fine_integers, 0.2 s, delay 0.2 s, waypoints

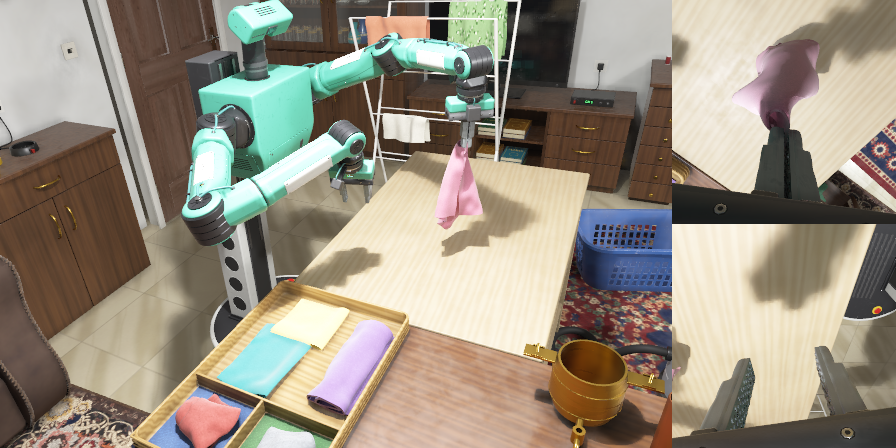R 486 -204 1009, -9 33 -94, -96 -27 0, 50. L 728 -33 1134, -4 7 -100, 84 54 0, 2. Base. Camera 1078 -1316 1668, -44 74 -51, 88 48 -7
48640,-20381,100927,-23131,17503,4111,5005,72792,-3332,113397,-14765,-26923,-554,195,0,0,0

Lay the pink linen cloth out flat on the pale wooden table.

48578,-20426,100942,-23129,17504,4109,5005,72772,-3286,113411,-14752,-26933,-554,0,0,13,1
